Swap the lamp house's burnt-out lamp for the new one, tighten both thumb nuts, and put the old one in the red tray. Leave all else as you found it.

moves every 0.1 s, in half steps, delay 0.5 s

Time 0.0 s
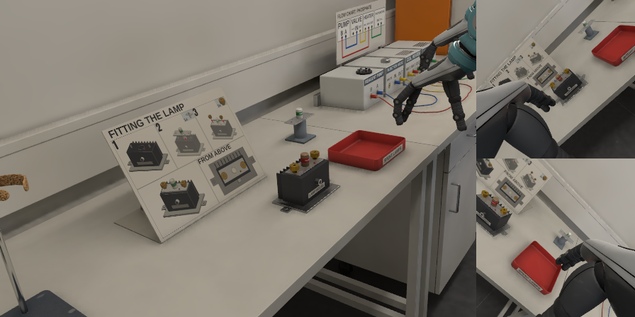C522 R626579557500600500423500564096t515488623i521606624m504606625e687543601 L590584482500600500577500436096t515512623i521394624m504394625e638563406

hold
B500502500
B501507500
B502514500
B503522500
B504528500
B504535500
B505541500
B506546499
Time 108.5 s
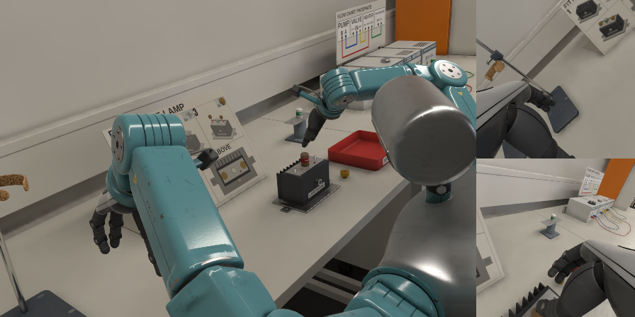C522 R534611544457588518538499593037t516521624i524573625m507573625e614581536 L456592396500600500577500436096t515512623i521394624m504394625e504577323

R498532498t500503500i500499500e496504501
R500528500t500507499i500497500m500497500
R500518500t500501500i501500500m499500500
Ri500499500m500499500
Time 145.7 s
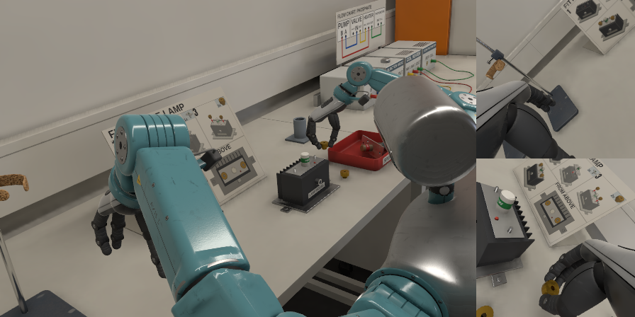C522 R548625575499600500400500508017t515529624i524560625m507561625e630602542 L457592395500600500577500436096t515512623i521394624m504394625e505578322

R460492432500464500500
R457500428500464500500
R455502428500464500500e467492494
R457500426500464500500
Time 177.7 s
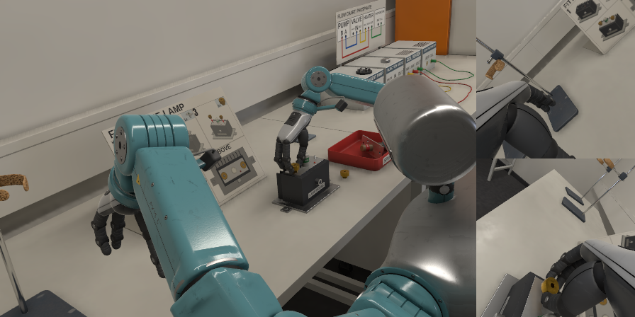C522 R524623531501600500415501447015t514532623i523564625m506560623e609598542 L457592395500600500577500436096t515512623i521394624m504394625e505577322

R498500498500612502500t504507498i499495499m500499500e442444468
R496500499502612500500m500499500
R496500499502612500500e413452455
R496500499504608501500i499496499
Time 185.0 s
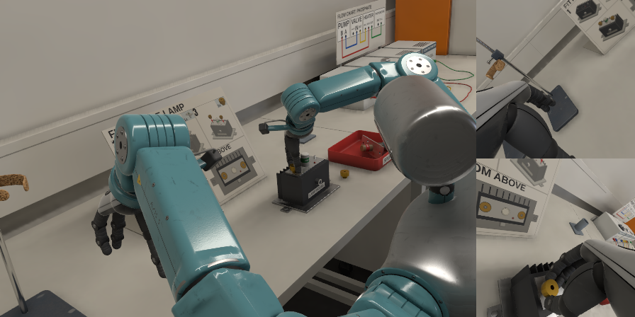C522 R524623531500600500502500600017t507531624i524563625m507563625e594572526 L457592395500600500577500436096t515512623i521394624m504394625e505578322

R527452522500468500500t504495500i500505500m500504500
R546470538500464500500m500504500e577508526
R560488554500462500500e592524534
R569500559498462500500e598540537
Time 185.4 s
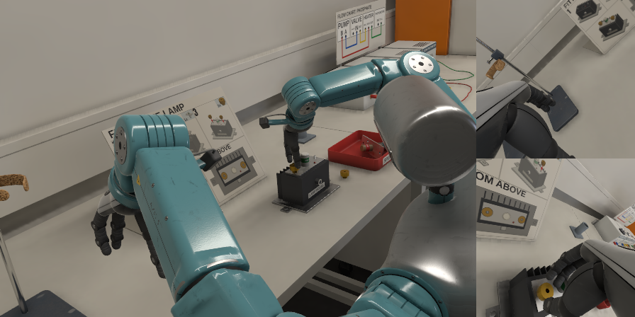C522 R524618531500600500497500600024t509528624i524567625m507566625e595571525 L457592395500600500577500436096t515512623i521394624m504394625e505578322

R571508559498464500500t501499501e594562538
R573510560500464500500e591570532
R573508560500464500500e586564519
R569506557500464500500e582556508
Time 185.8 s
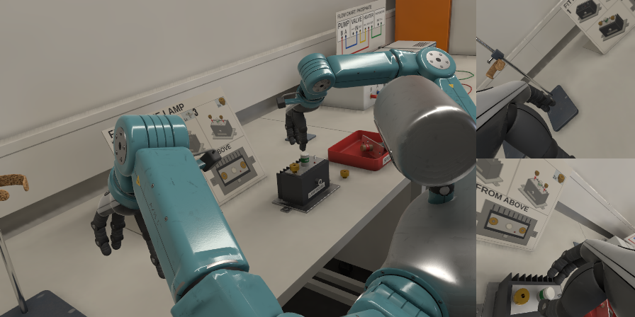C522 R529608535500600500474500596035t514522624i524572625m507572625e606571528 L457592394500600500577500436096t515512623i521394624m504394625e505577322

R562516552500462500500
R552532547500462498500
R540548535500464498500
R525560523500464500500
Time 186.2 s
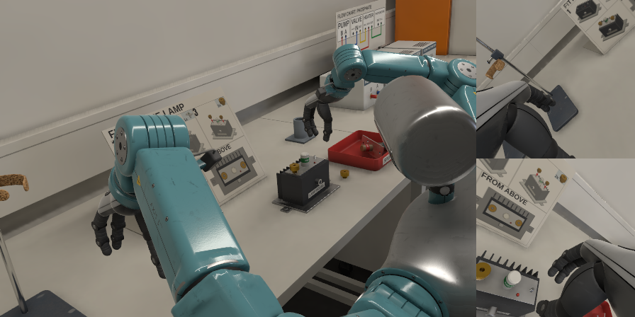C522 R544609548500600500448500586038t515520624i524573625m507573625e627583536 L457592395500600500577500436096t515512623i521394624m504394625e505578322

R513572512500464500500
R505576507500468500500
R500566502500474500500
R500552500500480500500
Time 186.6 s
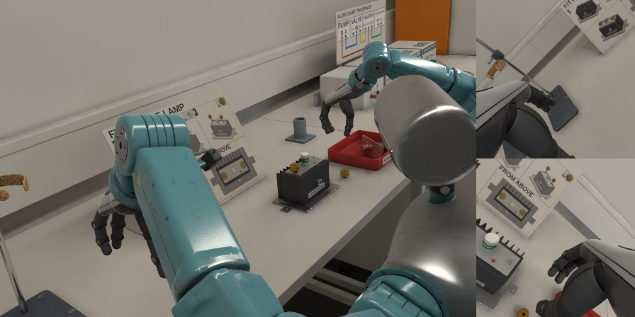C522 R558613559500600500427500568038t515520625i524573625m507573625e642595537 L457592394500600500577500436096t515512623i521394624m504394625e505577322

R500534500500486500500
R500520500500492500500
hold
hold
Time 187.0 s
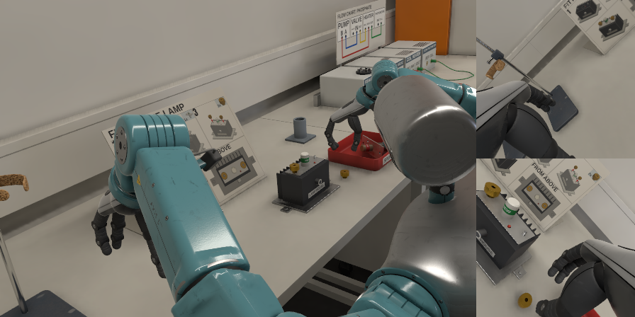C522 R561627563500600500412500547038t515520625i524573625m507573625e649604537 L457592395500600500577500436096t515512623i521394624m504394625e505577322

R502500500
hold
R500504498
R501520496
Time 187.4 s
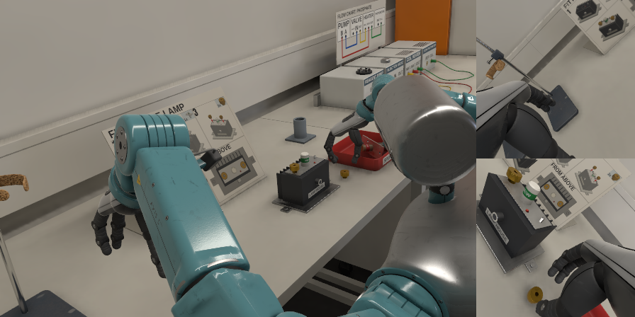C522 R561635563500600500407500537038t515520625i524573625m507573625e651607536 L457592395500600500577500436096t515512623i521394624m504394625e505577322

R501532494
R501534496
R500530498t500502500m500499500
R500524500t500507499i499498500m500497499
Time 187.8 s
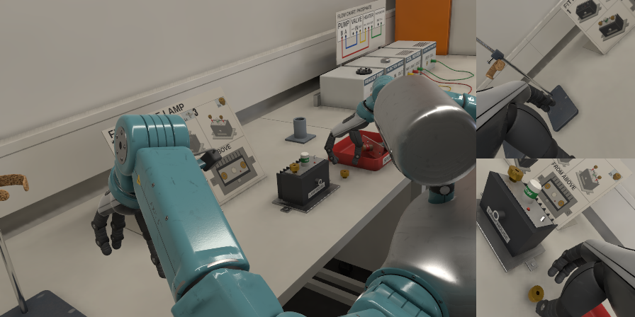C522 R561636563500600500407500537038t515520625i524573625m507573625e651607536 L457592395500600500577500436096t515512623i521394624m504394625e505577322

R500520500t500501500i500499500m500499500
Ri500499500
hold
Rt500499500
